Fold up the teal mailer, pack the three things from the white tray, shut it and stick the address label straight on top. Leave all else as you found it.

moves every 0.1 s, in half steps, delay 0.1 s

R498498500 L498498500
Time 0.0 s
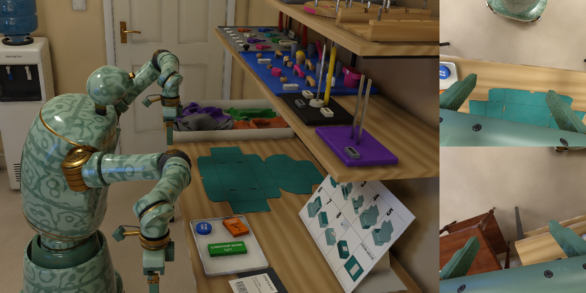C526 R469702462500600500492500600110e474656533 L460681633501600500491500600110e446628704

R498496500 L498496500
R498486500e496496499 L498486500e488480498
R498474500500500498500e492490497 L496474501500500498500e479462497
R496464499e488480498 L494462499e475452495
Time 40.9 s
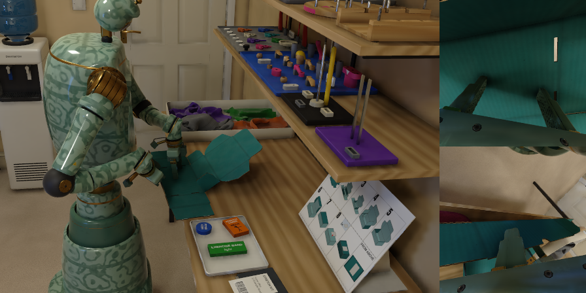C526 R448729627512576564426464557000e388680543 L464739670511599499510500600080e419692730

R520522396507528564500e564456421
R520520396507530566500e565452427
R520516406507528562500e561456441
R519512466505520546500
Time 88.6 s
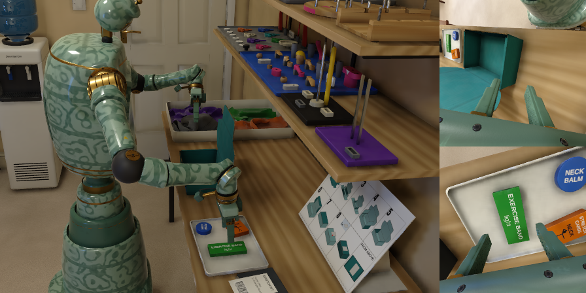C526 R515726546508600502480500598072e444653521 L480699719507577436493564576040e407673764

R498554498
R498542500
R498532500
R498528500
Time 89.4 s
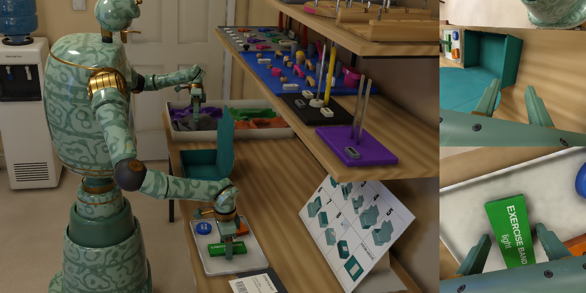C526 R514739545508600502480500598072e444660525 L480699719507577436493564576040e407673764

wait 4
R500498498
hold
hold
hold
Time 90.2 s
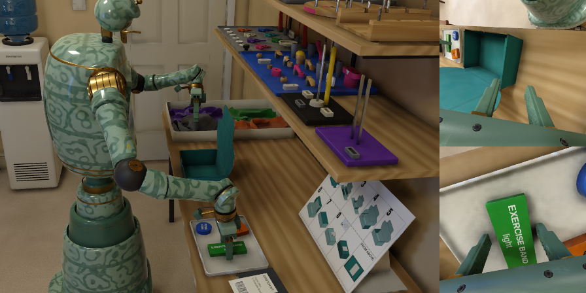C526 R514738545508600502480500598072e444660525 L480699719507577436493564576040e407673764

R500498500500500500471
hold
hold
hold
R498488500
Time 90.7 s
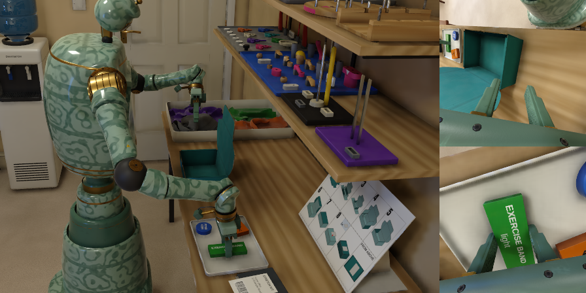C526 R515738545508600502480500598049e444660525 L480699719507577436493564576040e407673764

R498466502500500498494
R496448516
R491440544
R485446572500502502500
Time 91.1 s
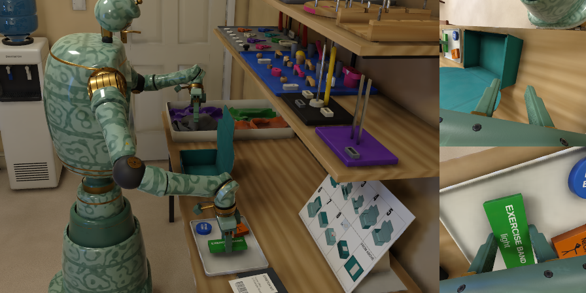C526 R514731547510600502480500598048e444655522 L480699719507577436493564576040e407673764

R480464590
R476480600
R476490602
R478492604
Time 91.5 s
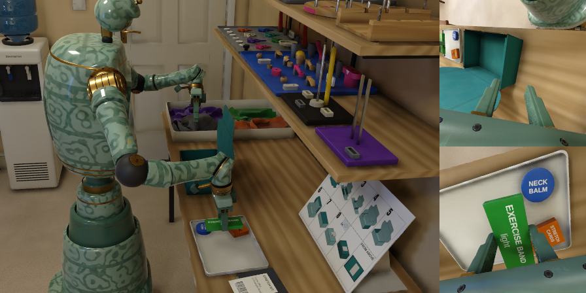C526 R510724563509600501481500598050e446657524 L480699719507577436493564576040e407673764

R478490606
R478486604
R480484602502502500500e531538551
R480484602e533538557
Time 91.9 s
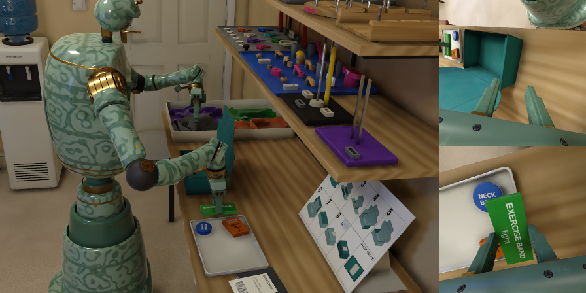C526 R506722585509600501481500598048e452664532 L480699719507577436493564576040e407673764

R478486604e537534563
R476484602e539528565
R476482602e541524569
R478482600e541520575
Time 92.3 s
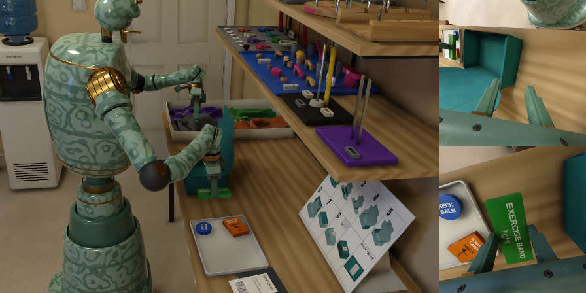C526 R502719607509600502482500598048e459671544 L480699719507577436493564576040e407673763

R484480604
R486478606
R488476606
R488486598
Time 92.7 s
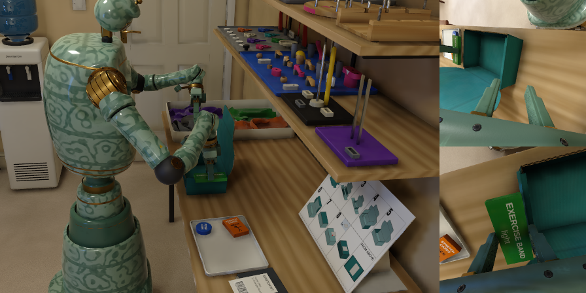C526 R498715632509600502482500598048e471674566 L480699719507577436493564576040e407673763

R490502584e514510580
R491510560e501514558
R495506526
hold
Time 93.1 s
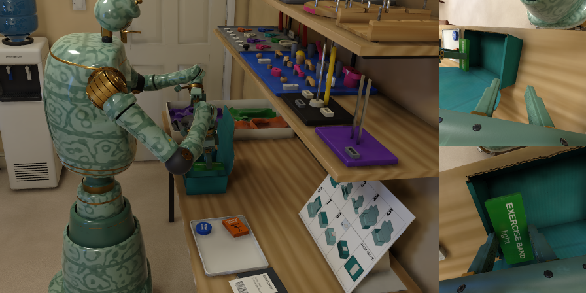C526 R496715647509600502482500598048e473675578 L480699719507577436493564576040e407673763

hold
hold
hold
R500536498
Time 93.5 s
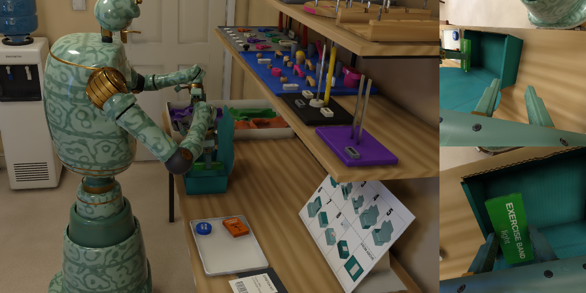C526 R496715647509600502482499598048e473675577 L480699719507577436493564576040e407673763

R500572498
R498590498500502500500
R500584496
R498562496500500498500
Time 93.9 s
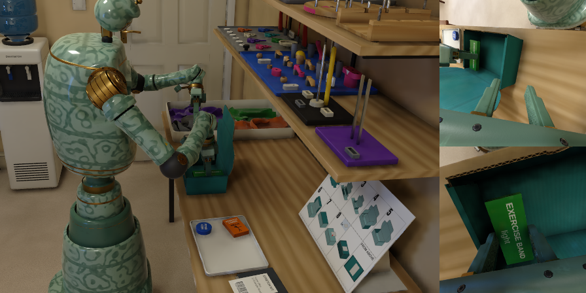C526 R496729647508600501483500599048e466682578 L480699719507577436493564576040e407673763

R498538498
R498524500
R498522500500500500514
R498514498500500500508
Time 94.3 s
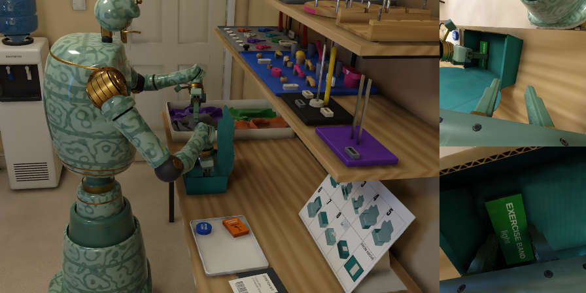C526 R496737646509600502483500599049e464683578 L480699719507577436493564576040e407673763

hold
hold
R500498500
hold
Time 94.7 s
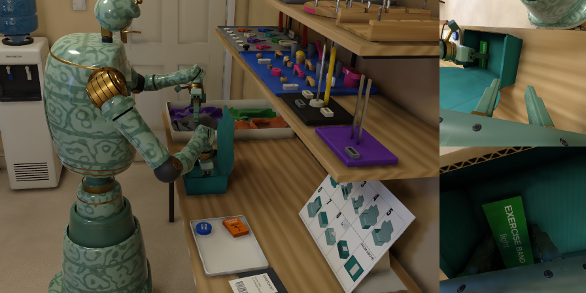C526 R496738646509600502483500599057e464684578 L480699719507577436493564576040e407673763

hold
R498456498
R498412496500502500500
R502392486500508498500
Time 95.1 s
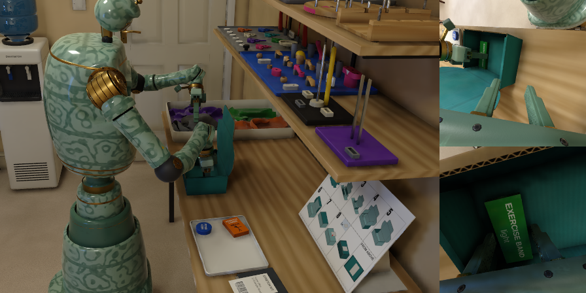C526 R496733646509600502483500599057e464683578 L480699719507577436493564576040e407673763

R507398470500516496500
R517434436500534494500
R524472406502552492500e493482424
R524498390502560494500e474490412
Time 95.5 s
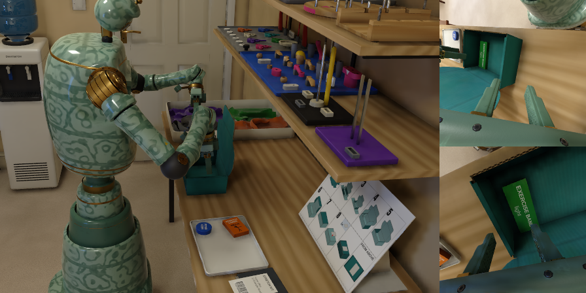C526 R499716634514599500507499600057e469676566 L480699719507577436493564576040e407673763

R524504386502560496500e470486415
R528504385502562500500
R532502387502562504508
R538502389502562506500
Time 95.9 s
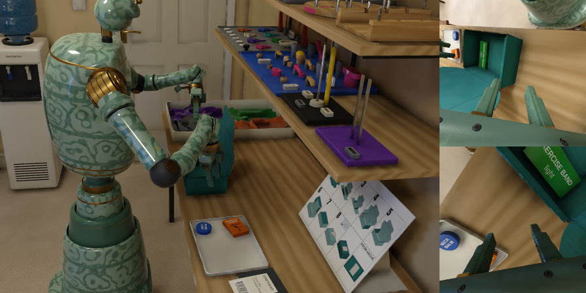C526 R505716610514599496549497587065e463672549 L480699719507577436493564576040e407673764

R542502393502560506507
R546498395500556506500
R548500397500552504500e489478468
R544512407500546504500
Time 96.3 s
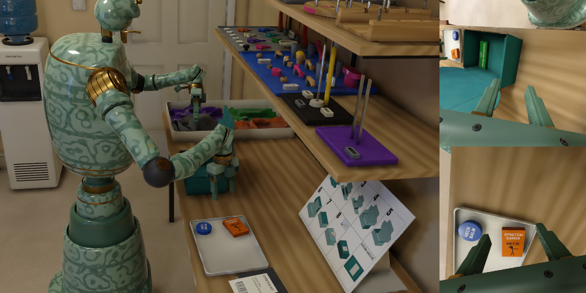C526 R515717588507599492580499560072e461665540 L480699719507577436493564576040e407673764

R535528427500536502500
R519522462500520500500
R508508488500508500505
hold
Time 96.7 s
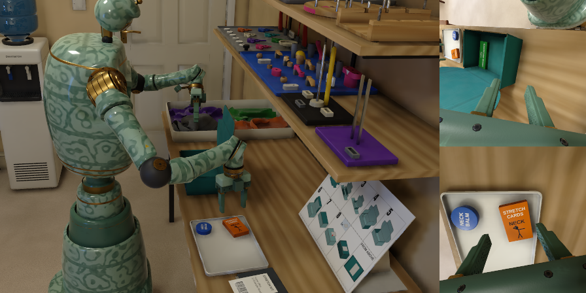C526 R519721578504600492590500544077e459665539 L480699719507577436493564576040e407673764

R498500502500500500497
R498500500
hold
R500498500
hold
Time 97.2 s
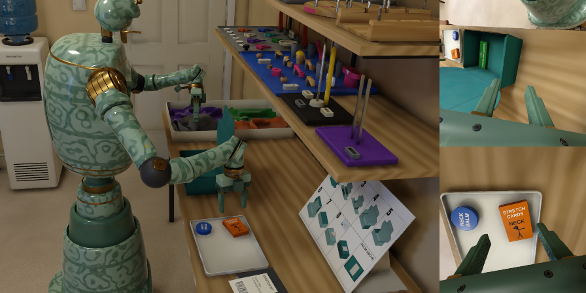C526 R519721578504600492590500544074e459665539 L480699719507577436493564576040e407673764

hold
R498522502
R498544502
R498556502
R500552500500500498500
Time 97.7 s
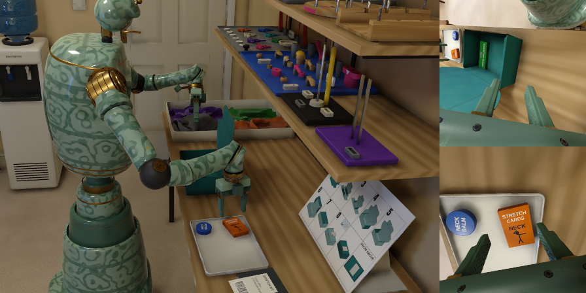C526 R519727578504600492590500544074e459667540 L480699719507577436493564576040e407673764

R500532500
hold
hold
hold
R502504502
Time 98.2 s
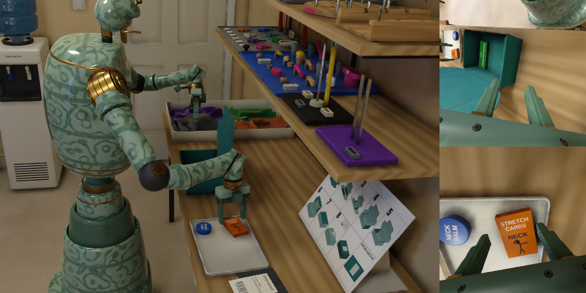C526 R519732578504600492590500544074e458670542 L480699719507577436493564576040e407673764

R502508504
R502514504
R500518502
R500522500
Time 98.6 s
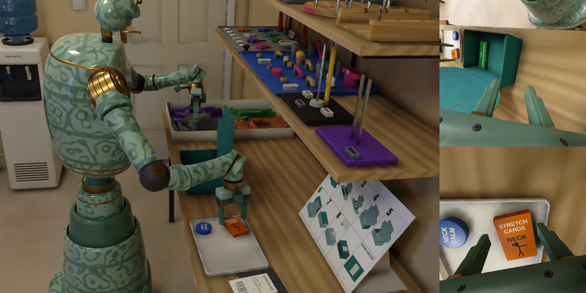C526 R520734579504600492590500544074e458671543 L480699719507577436493564576040e407673764

R500520498
hold
hold
hold
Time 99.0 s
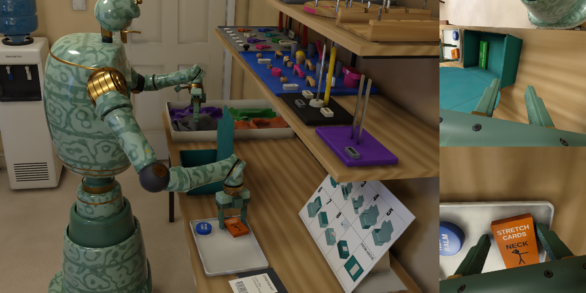C526 R520738579504600492590500544074e458672544 L480699719507577436493564576040e407673764

R498500500500500500478
hold
hold
R500500500
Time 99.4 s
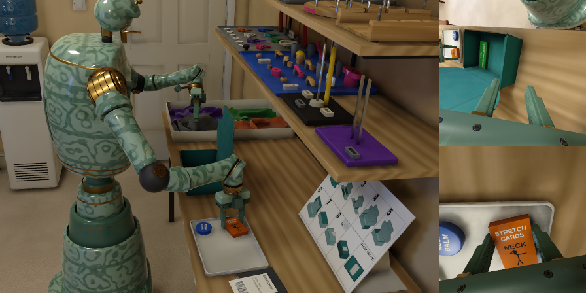C526 R520738579504600492590500544057e457672544 L480699719507577436493564576040e407673764

R500488500
R500468500
R494448512498496502500
R479434532496488504500
R465436555496478506500
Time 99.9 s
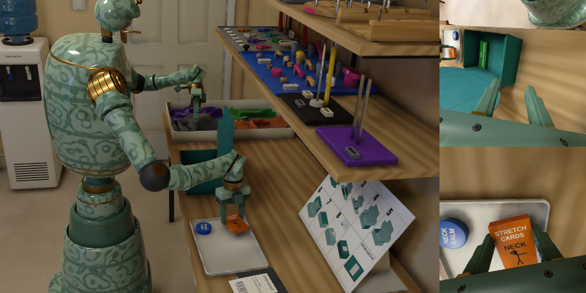C526 R519732580504600492589500545057e458670542 L480699719507577436493564576040e407673764

R453452575496470508500
R450468587498466508500
R450474593502466508500e521512538
R450474595504464506500e521514542
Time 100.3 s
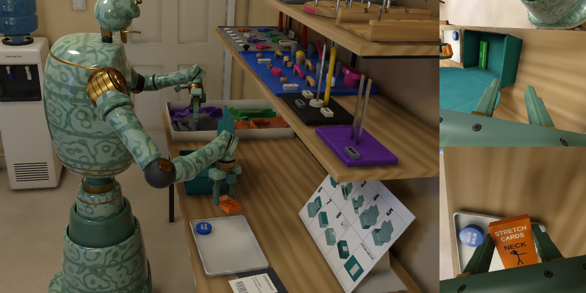C526 R511722594502599490579505562057e462669545 L480699719507577436493564576040e407673764

R450474597506464504500e521512544
R454476597508464502500e521512546
R458478599510462500500e521514552
R462482599508460498500e519516558
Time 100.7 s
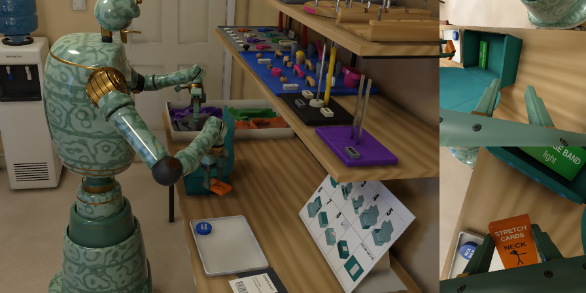C526 R501717614501600494560504580057e466672554 L480699719507577436493564576040e407673763

R466484601508458496500e517516568
R468486603506454496500e517516576
R472486603504452494500e518514582
R478488602500450494500e516510590
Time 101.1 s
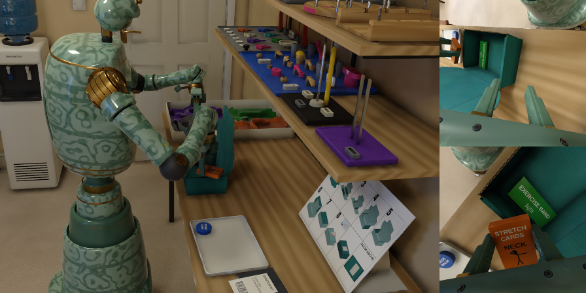C526 R493713638505600500528498596057e471676572 L480699719507577436493564576040e407673764

R482488606500448494500e512504598
R484496598498450496500e502506592
R488512582498456496500
R493520556498470496500
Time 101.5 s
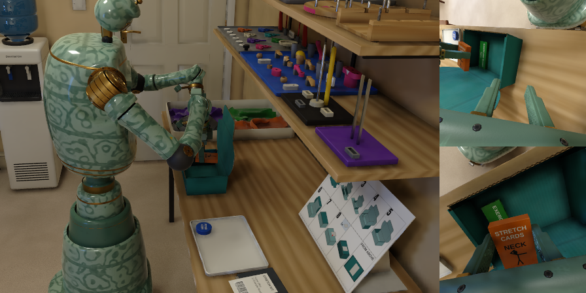C526 R489712659508600501492499600057e472677591 L480699719507577436493564576040e407673764

R497512526500486498500
hold
hold
hold
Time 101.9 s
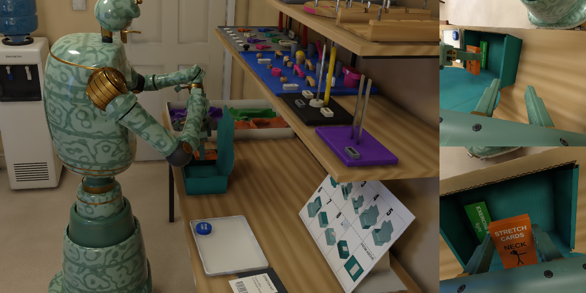C526 R489714664509600502482500598057e471678594 L480699719507577436493564576040e407673764

hold
R498536496
R498574492
R496592492
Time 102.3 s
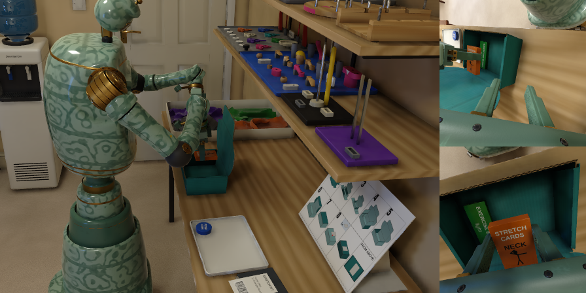C526 R489719664508600501483500598057e468681594 L480699719507577436493564576040e407673764

R496586492
R496564496
R498540498
R500526500
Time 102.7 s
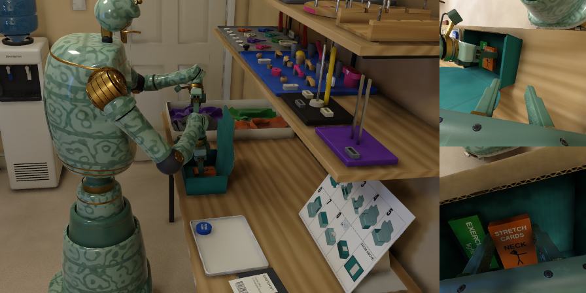C526 R488735663508600501483500598057e463685593 L480699719507577436493564576040e407673764

R500522500500500498514
R498514500500500498509
hold
hold
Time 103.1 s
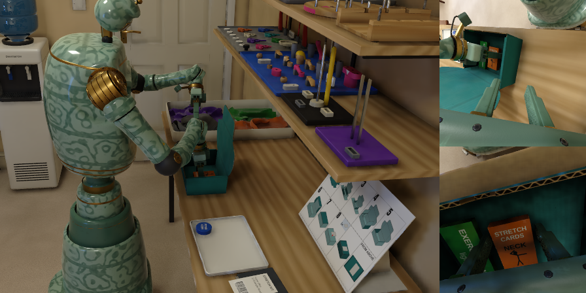C526 R488739663509600501483500598066e462686593 L480699719507577436493564576040e407673764

hold
hold
R500456500
R500412498
R502394482500502500500
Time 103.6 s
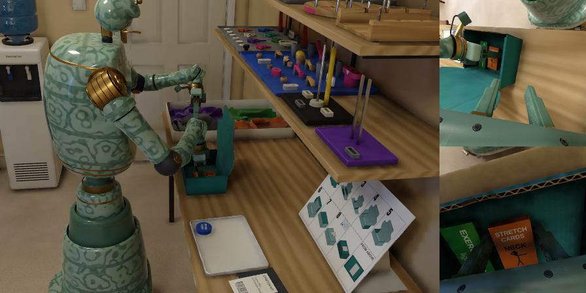C526 R488736663509600502483500599066e463685592 L480699719507577436493564576040e407673764

R503406462500506502500
R505436432498512502500
R506464408498518500500
R508486392498518500500
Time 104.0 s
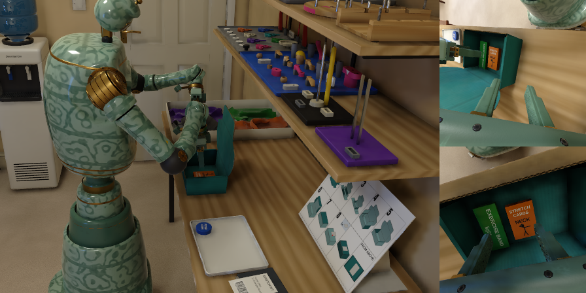C526 R489717653510600501489500599066e469680581 L480699719507577436493564576040e407673764

R508496388500518502500e484490400
R508500390500518502500e474490402
R508500390498518502500e470486405
R508502388498518500500e466480405
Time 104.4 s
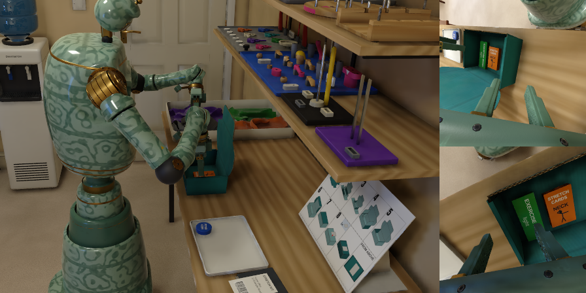C526 R490716633509600501500499600066e465679565 L480699719507577436493564576040e407673763

R506502388498516500500e460476407
R506500388498516500500e454470409
R506498386498516500500e452462411
R506498388500518500500e452456415
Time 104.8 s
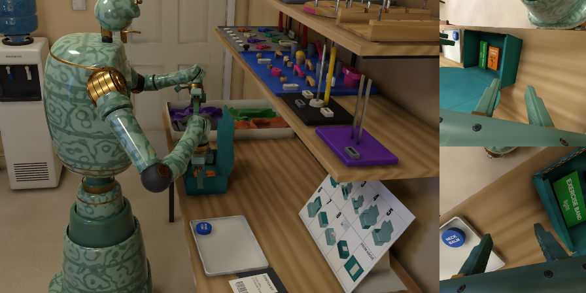C526 R492716607509600499514500599066e455672541 L480699719507577436493564576040e407673763

R506500388500518500500e450450421
R508502388500518500500e451444429
R510506394498518500500
R508520406498516500500
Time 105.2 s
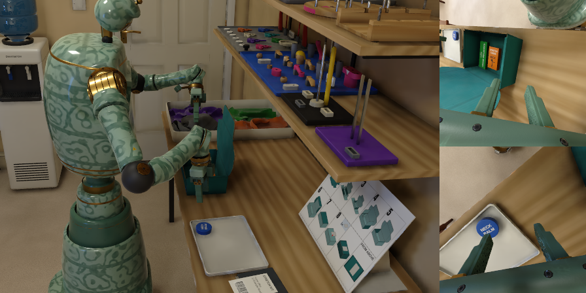C526 R494716583509600498526499596066e444660525 L480699719507577436493564576040e407673764

R507530428500512500500
R503522458500508500500
hold
R500500500
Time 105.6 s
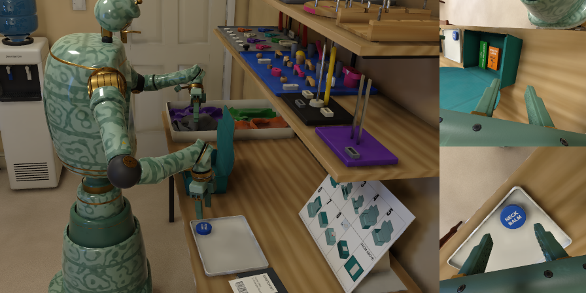C526 R495721571509600497534500594066e440656521 L480699719507577436493564576040e407673764

hold
hold
hold
R498522500
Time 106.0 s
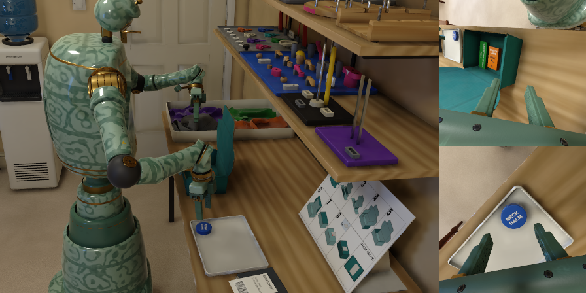C526 R495721571509600497534500594066e440656521 L480699719507577436493564576040e407673764

R500546502500500500504
R498558502
R498554502
R498544502
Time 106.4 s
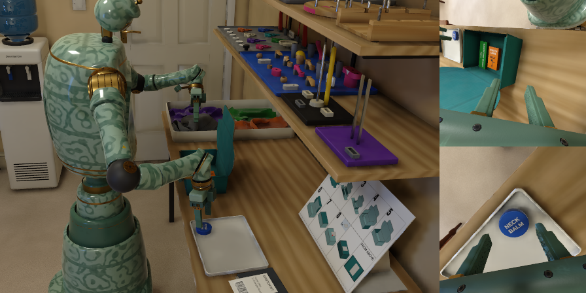C526 R495731571508600497534500594070e439662524 L480699719507577436493564576040e407673764

R500532502
R500526502
R500524500
R498516500
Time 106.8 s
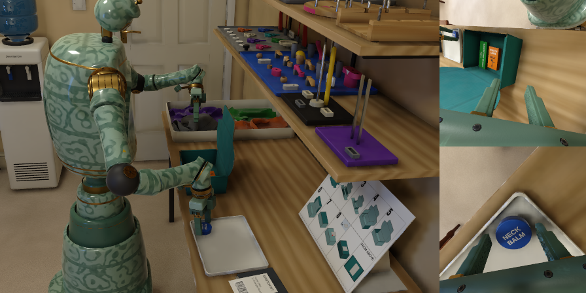C526 R495738572509600497534500594070e438666526 L480699719507577436493564576040e407673764

hold
hold
hold
R500498500500500500477
hold
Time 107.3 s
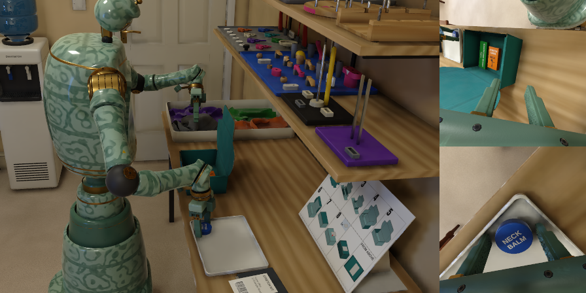C526 R495738572509600497534500594070e438666526 L480699719507577436493564576040e407673764

hold
hold
R500488500
R500466498
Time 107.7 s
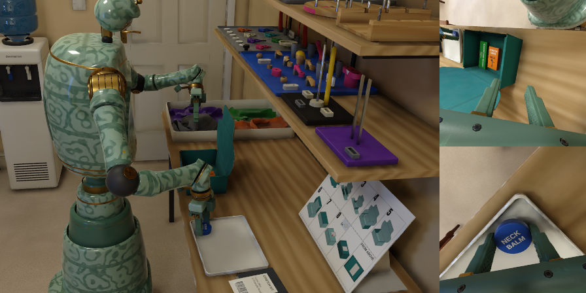C526 R495738572509600497534500594053e438666526 L480699719507577436493564576040e407673764

R498444514500492500500
R493432542500474500500e516490502
R493436574500458500500
R494454596502446502500
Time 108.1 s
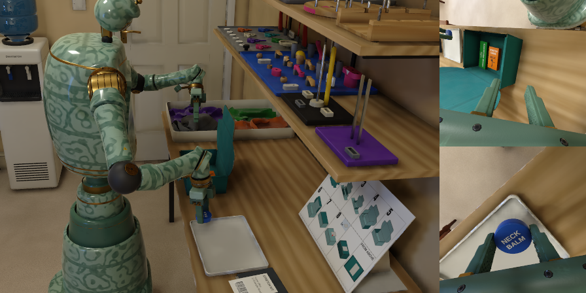C526 R494725579510600498518500598053e441664526 L480699719507577436493564576040e407673763

R494470608502438502500
R494478612502438500500
R492480614502438498500
R492478614502440500500e549540575
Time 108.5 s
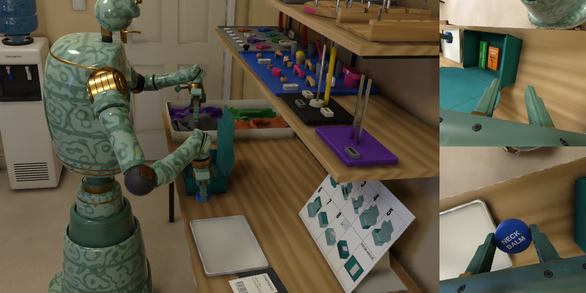C526 R493720602509600503474499596053e451672538 L480699719507577436493564576040e407673763

R494476612502442500500e552534581
R498476614502442500500e554526587
R498480612502442498500e550518591
R496484608502442498500e542512591
